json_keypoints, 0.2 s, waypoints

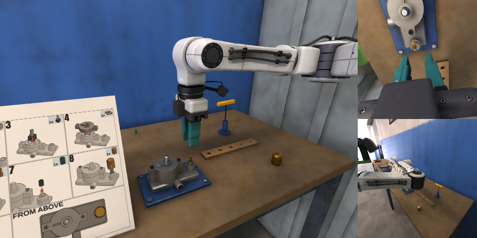R 764 198 128, -1 0 -100, 100 10 -1, 28. Base. Camera 356 364 364, 88 -29 -37, -31 -95 -2
{"arm": {"points": [765.1, 197.7, 248.2, 740.5, 195.3, 128.4, 788.0, 200.0, 128.1]}, "base": [0.0, 0.0, 0.000]}

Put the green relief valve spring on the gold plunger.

{"arm": {"points": [765.0, 197.7, 247.9, 740.5, 195.4, 128.1, 788.0, 200.0, 127.8]}, "base": [7.7, 3.8, 0.000]}
